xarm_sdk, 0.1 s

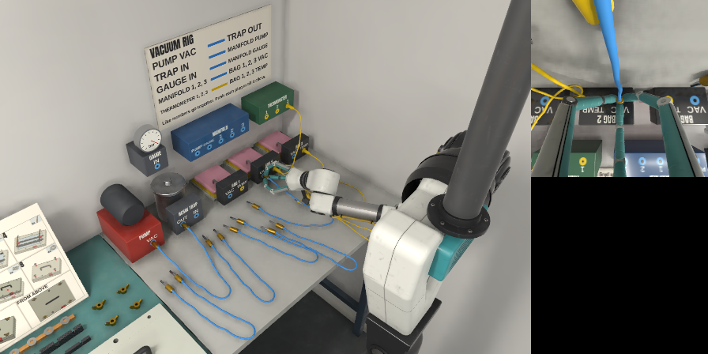R 701 -394 33, 88 -6 -46, 29 85 45, 9, tips 0 -12 196, 11 6 198, -8 5 196. Base. Camera -149 555 1101, 51 -57 -64, -74 -67 0
arm.set_servo_cartesian([701.5, -393.5, 33.3, 136.0, 50.1, 124.7])
arm.set_gripper_position(46)
arm.move_thumb(0.0, -11.7, 196.5)
arm.move_index(10.7, 5.6, 197.7)
arm.move_middle(-8.0, 5.4, 196.3)
base.move(0.0, 0.0, 0.0)

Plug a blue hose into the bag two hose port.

arm.set_servo_cartesian([710.0, -396.2, 31.1, 136.6, 49.9, 125.0])
arm.set_gripper_position(141)
arm.move_thumb(0.0, 10.6, 186.9)
arm.move_index(-22.2, -12.8, 180.6)
arm.move_middle(22.8, -12.7, 180.2)
base.move(0.1, 0.0, 0.0)
